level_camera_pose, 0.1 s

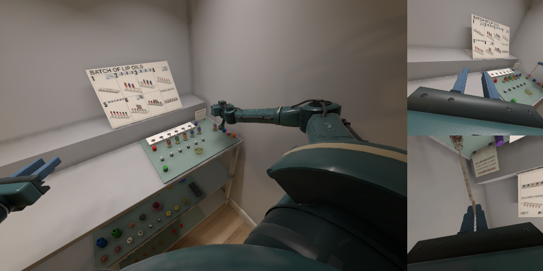R 73 347 729, -25 22 94, -97 0 -26, 6. L -435 291 251, -12 14 98, 99 0 13, 32. Base. Head -37 38. Camera 535, 0 61 79, 100 0 0
R518587432475522594403500474006 L391573313488514598599500513032 B500500500 E500500

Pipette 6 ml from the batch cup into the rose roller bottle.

R517581430475522594403500474004 E501500
